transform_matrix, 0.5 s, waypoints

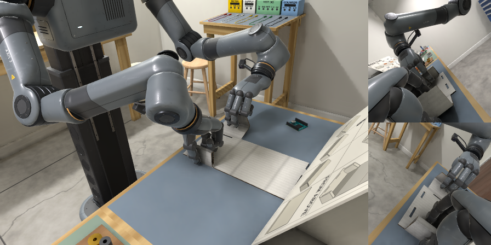R 552 -75 18, 0 1 -100, -2 100 1, 19, tips 17 26 124, 25 61 123, 6 64 124, -13 41 65. L 548 82 29, 2 -39 -92, -2 92 -39, 24, tips 17 -25 124, 25 -66 124, 6 -65 124, -13 -41 72. Base. Camera 884 -460 418, -60 61 -52, 74 66 -8
right matrix: -1.000 -0.018 0.000 0.552 -0.018 1.000 0.007 -0.075 0.000 0.007 -1.000 0.018; gripper: 0.019; thumb: 0.017 0.026 0.124; index: 0.025 0.061 0.123; middle: 0.006 0.064 0.124; ring: -0.013 0.041 0.065
left matrix: -1.000 -0.024 0.018 0.548 -0.029 0.922 -0.386 0.082 -0.007 -0.386 -0.922 0.029; gripper: 0.024; thumb: 0.017 -0.025 0.124; index: 0.025 -0.066 0.124; middle: 0.006 -0.065 0.124; ring: -0.013 -0.041 0.072
base: 0.000 0.000 0.000

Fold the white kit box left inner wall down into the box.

right matrix: -1.000 -0.017 0.001 0.552 -0.017 1.000 -0.001 -0.075 -0.001 -0.001 -1.000 0.012; gripper: 0.017; thumb: 0.017 0.030 0.124; index: 0.025 0.065 0.125; middle: 0.006 0.065 0.124; ring: -0.013 0.041 0.064
left matrix: -1.000 -0.024 0.016 0.549 -0.028 0.922 -0.386 0.081 -0.006 -0.387 -0.922 0.027; gripper: 0.007; thumb: 0.017 -0.031 0.123; index: 0.026 -0.066 0.124; middle: 0.006 -0.066 0.124; ring: -0.013 -0.040 0.068
